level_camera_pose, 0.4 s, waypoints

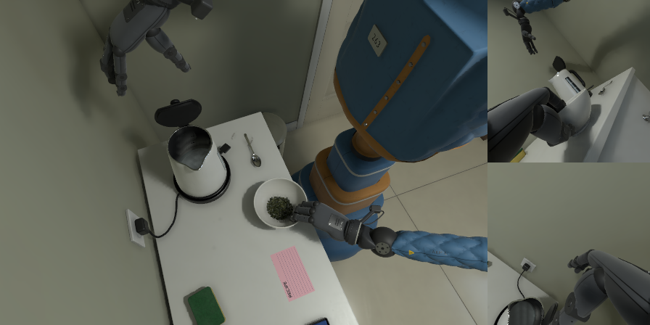R -180 393 376, 0 100 0, -95 0 -33, 96, tips 17 -13 122, 29 106 124, 6 107 125, -18 107 121. L 128 828 253, -58 77 26, 70 64 -31, 0, tips 17 -42 122, 24 -56 124, 6 -56 124, -14 -65 120. Camera 867, -4 89 45, 100 4 0
R455598344500600500405500467096t500500500i500500500m500500500r500500500 L532707313442577526570564469000t500500500i500500500m500500500r500500500

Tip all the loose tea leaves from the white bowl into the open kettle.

L532699313442577527570564468000t504474487i499516492m500508496r500502499
